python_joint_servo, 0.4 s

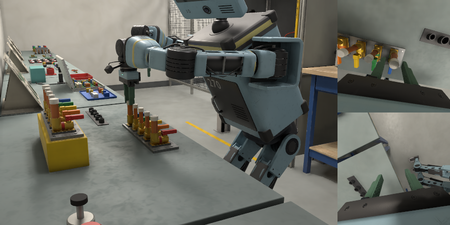R joints 115 97 -67 132 -76 105 -44, 308 -432 162, 0 0 -100, -99 16 0, 60. L joints 120 -1 -84 77 -89 97 80, 486 -80 115, 0 0 -100, 2 -100 0, 44. Torso joints 391. Base. Camera 878 1204 408, -39 -89 -25, -91 40 -1
right.servo_j([2.011, 1.689, -1.162, 2.301, -1.321, 1.833, -0.763])
right.gripper.move(0.060)
left.servo_j([2.097, -0.025, -1.459, 1.352, -1.556, 1.685, 1.395])
left.gripper.move(0.044)
torso.move(0.391)
base.move(0.000, 0.000, 0.000)

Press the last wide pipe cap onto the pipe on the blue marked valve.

left.servo_j([2.101, -0.026, -1.457, 1.351, -1.553, 1.688, 1.396])
